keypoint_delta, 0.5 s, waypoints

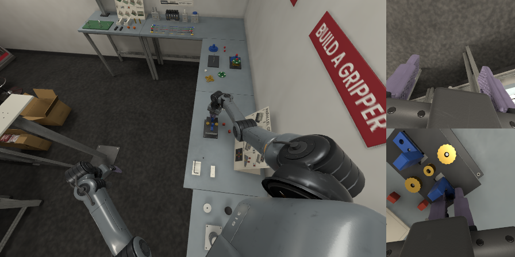R 157 879 548, -2 99 -13, -81 7 58, 15. L -440 734 74, 0 100 0, 64 0 77, 94. Base. Camera 1851, 0 89 45, 100 0 0

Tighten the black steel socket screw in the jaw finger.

R499500500488500508514499493 L500500500 B500500500
